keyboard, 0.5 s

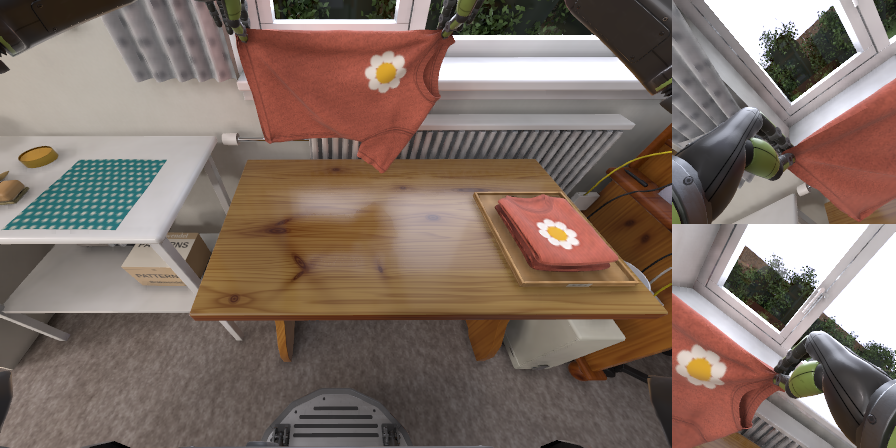R 213 125 614, -10 86 50, -13 -51 85, 0, tips 17 37 125, 22 52 126, 6 52 127, -13 47 121, -27 49 110. L -179 129 613, 0 87 49, 0 49 -87, 0, tips 16 -33 123, 21 -47 125, 5 -46 125, -12 -47 122, -28 -49 109. Base. Head 0 49. Camera 512, 0 75 66, 100 0 0

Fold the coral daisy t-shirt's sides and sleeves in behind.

-
